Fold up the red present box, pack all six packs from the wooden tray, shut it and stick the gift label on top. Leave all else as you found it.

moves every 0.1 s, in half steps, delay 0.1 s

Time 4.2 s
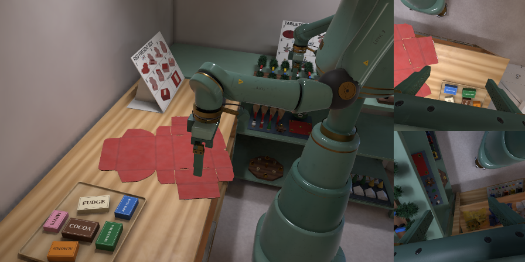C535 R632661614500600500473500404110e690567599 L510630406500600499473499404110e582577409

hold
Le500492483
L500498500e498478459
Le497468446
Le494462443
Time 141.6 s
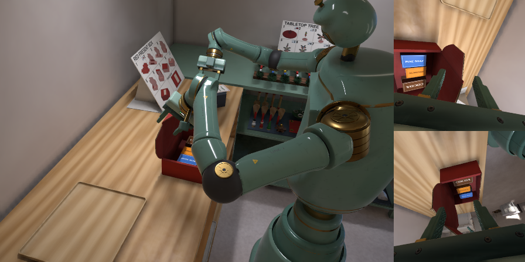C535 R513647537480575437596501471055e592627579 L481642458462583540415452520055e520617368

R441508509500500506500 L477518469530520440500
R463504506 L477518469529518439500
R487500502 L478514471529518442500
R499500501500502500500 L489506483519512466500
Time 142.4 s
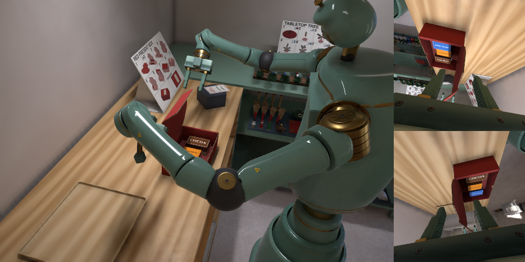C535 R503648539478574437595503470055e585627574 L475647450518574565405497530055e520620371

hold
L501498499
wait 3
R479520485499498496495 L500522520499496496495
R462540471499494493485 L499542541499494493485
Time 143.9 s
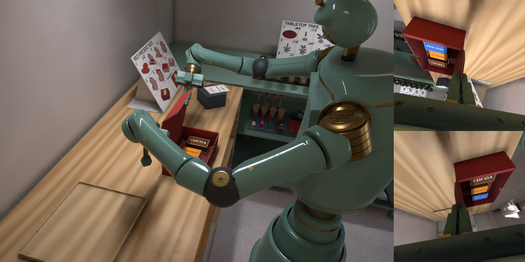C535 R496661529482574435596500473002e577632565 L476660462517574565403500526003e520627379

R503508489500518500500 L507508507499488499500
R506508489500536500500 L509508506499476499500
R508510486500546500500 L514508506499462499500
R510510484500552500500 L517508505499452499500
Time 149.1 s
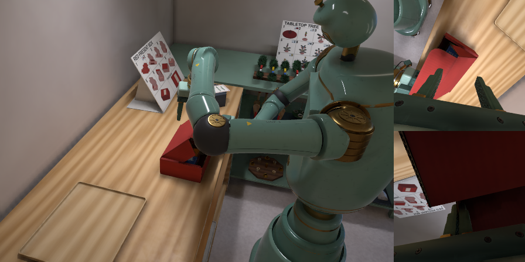C535 R512672515406509532467496406002e603661558 L503639472492599507400491505065e513597400

L543538582486534475500
L533550577491522477500e517540597
L523550568494514483500
L513534541498506490500
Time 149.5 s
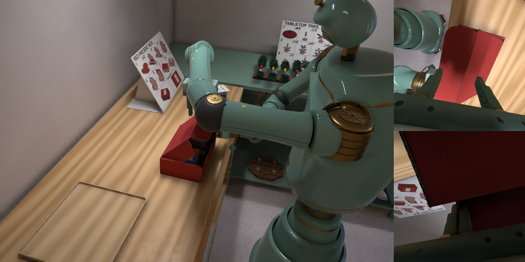C535 R512672515406509532467496406002e603662558 L512648489511599496405512528065e516603422

L506512514
hold
hold
hold
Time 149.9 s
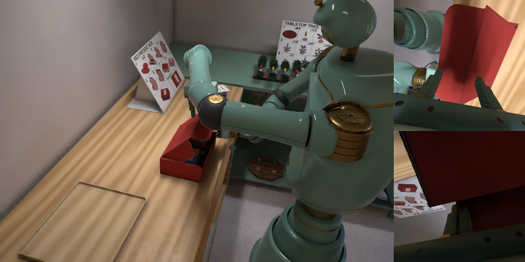C535 R512672515406509532467496406002e603662558 L513650492514599496405514529065e516604424

hold
L499500499
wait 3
L497510503
R500500500501500499514 L496520504
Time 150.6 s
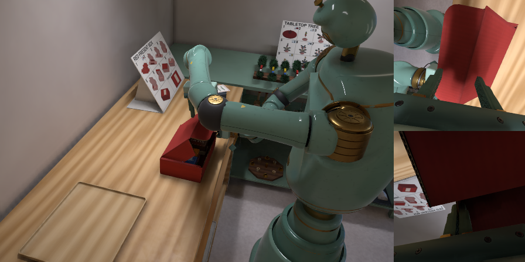C535 R512672515406509532467496406002e603662558 L513651492513599496405514529065e516605424

R496498504503498500511 L497522506
R494498506503498500500 L499516501
R513496498 L500508500
R538496487
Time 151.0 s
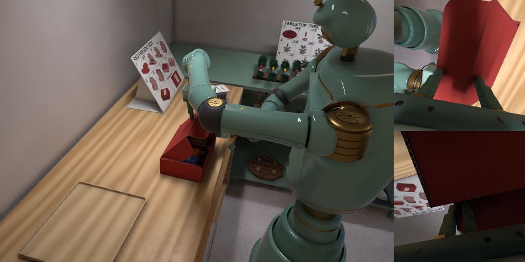C535 R511672516405509531468497405013e604661559 L512655493514599496405514529065e517607424

R566494475e534510500
R582492477501498496500e541508504
R568492511507494479500e541486535
R543496550512490459493e533454566
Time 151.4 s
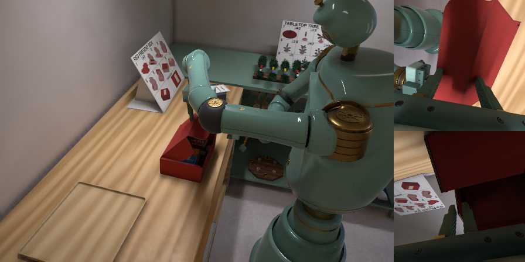C535 R527671513406515529471502404013e612661562 L512655493513599496405514529065e517608424

R513498572518488445500e514430575
R494500578521486436500e494422569 L501502499500498500500
R481500574521482433500e479416561 L506508497
R475504565519478435500e469418548 L510514496
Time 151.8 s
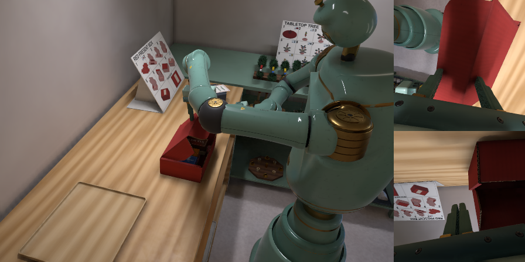C535 R528671527415546525484523404002e612645577 L512655493513599496405514528065e517608424

R464508551516470438500 L513520496
R454514536512462439500 L516526496
R445516525508456443500 L516526496
R445516519506452445500 L514524494
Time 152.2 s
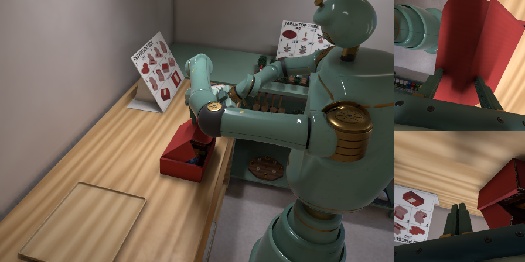C535 R519673537438577514521534408002e602631582 L515659492513599496405514528065e517611423

R445516519505452446500 L508516497
R444516515504450448500 L504508499
R438518509498444456500
R434524499488440466500
